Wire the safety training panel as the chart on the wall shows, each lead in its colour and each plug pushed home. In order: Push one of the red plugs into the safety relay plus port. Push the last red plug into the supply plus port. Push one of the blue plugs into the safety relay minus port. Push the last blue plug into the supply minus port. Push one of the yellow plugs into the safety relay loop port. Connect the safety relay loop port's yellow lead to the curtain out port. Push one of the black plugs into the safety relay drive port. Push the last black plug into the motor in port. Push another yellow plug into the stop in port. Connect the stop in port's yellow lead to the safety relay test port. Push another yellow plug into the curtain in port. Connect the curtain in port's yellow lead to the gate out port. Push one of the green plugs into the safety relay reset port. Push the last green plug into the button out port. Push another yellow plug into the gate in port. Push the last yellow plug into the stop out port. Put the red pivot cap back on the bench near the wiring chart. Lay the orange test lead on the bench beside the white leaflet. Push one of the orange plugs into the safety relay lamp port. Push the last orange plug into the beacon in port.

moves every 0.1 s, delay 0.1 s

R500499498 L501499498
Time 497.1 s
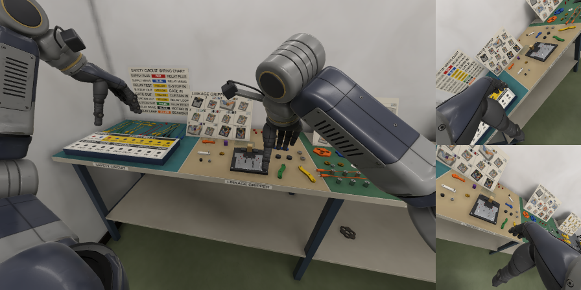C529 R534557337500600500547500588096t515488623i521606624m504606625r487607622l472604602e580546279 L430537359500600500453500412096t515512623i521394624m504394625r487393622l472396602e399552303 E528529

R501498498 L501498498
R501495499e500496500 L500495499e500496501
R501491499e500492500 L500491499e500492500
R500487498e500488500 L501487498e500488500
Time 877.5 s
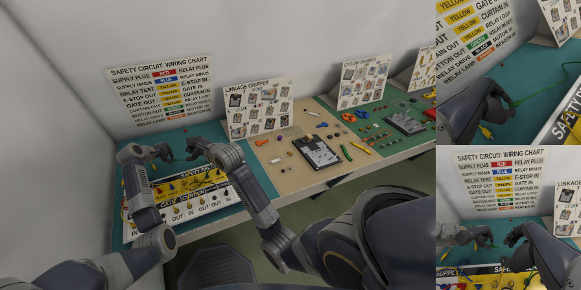C552 R472629339436577501501500600024t515527624i523566625m506566626r490540566l478539559e546634261 L444661355530595500496501400002t515466625i516444626m507456566r491460559l479460553e458628261 E489552

L518476488499499482500r499499499e506499501
L521481486499500482500
L523485485499500483500i501510497m500499499r499499499l500499499
L523491484499499483500
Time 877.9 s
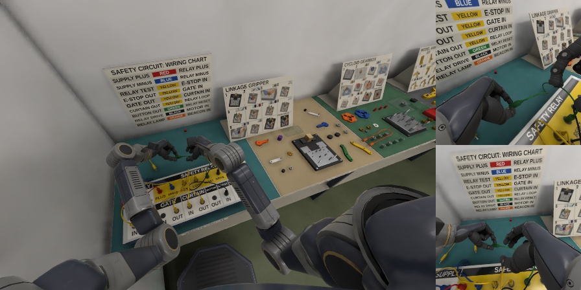C552 R472629339436577501501500600024t515527624i523566625m506566626r490540566l478539559e546634261 L454648349558582499498501400002t515466625i516444626m507456564r490458557l479459552e460629259 E489552

L521495485500499484500
L513498491500500491500r500499499
L504499497500500497500
hold
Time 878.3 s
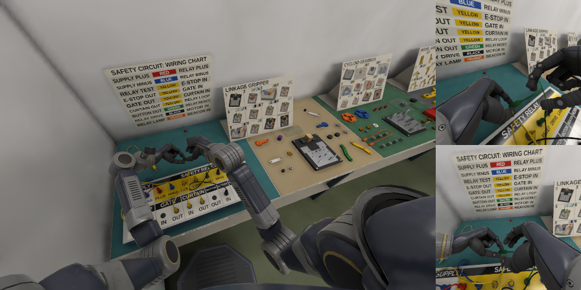C552 R472629339436577501501500600024t515527624i523566625m506566626r490540566l478539559e546634261 L462646345571570500499501400002t515466625i516443626m507455563r490458556l478459551e461630254 E489552

hold
hold
hold
L501500498
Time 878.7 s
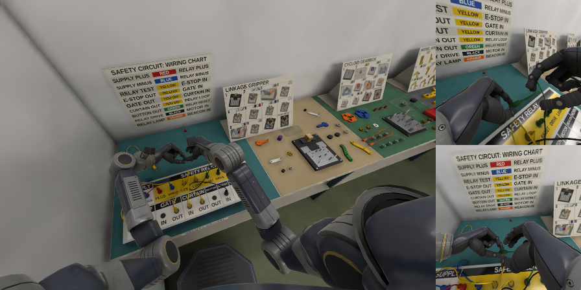C552 R472629339436577501501500600024t515527624i523566625m506566626r490540566l478539559e546634261 L462646345571570500499501400002t515466625i516443626m507455563r490457556l478459551e461630254 E489552

L501500497
hold
L500499499
hold
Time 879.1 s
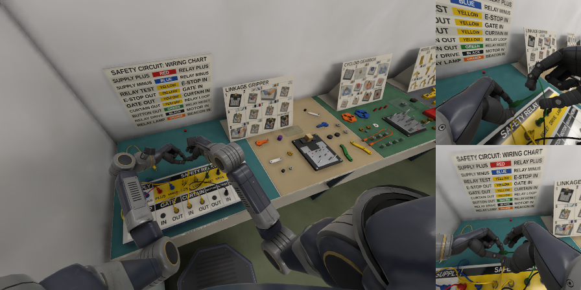C552 R472629339436577501501500600024t515527624i523566625m506566626r490540566l478539559e546634261 L462646344571570500499501400002t515466625i516443626m507455563r490457556l478459551e461631253 E489552

hold
hold
R500500500
R500505505500501502500
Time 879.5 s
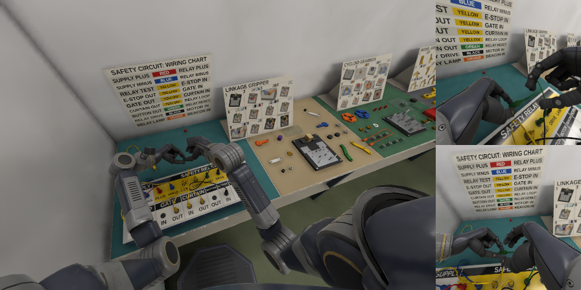C552 R472629339436577501501500600024t515527624i523566625m506566626r490540566l478539559e546634261 L462646344571570500499501400002t515466625i516443626m507455563r490457556l478459551e461631253 E489552

R501511509500502504500
R500515508500502504500
R498516505500502503500
R496517501
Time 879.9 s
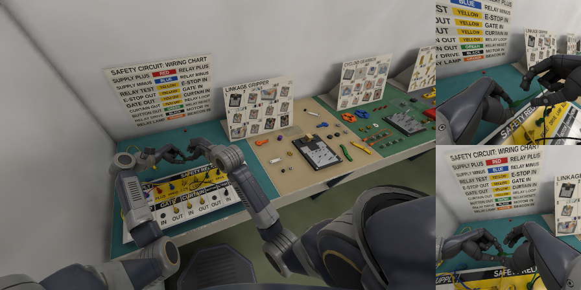C552 R472634343432574502503500600024t515527624i523566625m506566626r490540566l478539559e547635259 L462646344571570500499501400002t515466625i516443626m507455563r490457556l478459551e461631253 E489552

R495518499
R494516499
R494512499t500504500i500496500m500495500
R495508499t500505500i500495500
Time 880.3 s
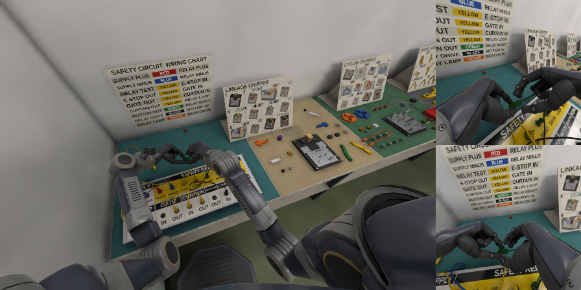C552 R469642343432573502504500600024t515527624i523566625m506566626r490540566l478539559e548635257 L462646344571570500499501400002t515466625i516443626m507455563r490457556l478459551e461631253 E489552

Rt500505500i500495500m500494500
R499500499t500505500i500495500m500494500
Rt500504500i500495500m500494500
R500500499t500504500i500495500m500494500
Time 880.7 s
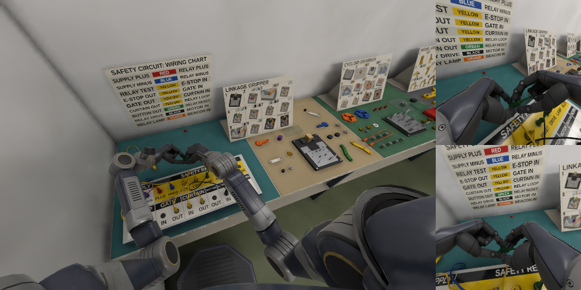C552 R468643343432573503504500600009t515534624i523559626m506558626r490540566l478539559e548635257 L462646344571570500499501400002t514466625i516444626m507455563r490457556l478459551e461631253 E489552

Rt500504500i500495500m500499499
Rt499500500i500494500
Rt500502500i500498500m500497499 Lt503491497i502511496
Rt500509497i499496498m500493498l501501499
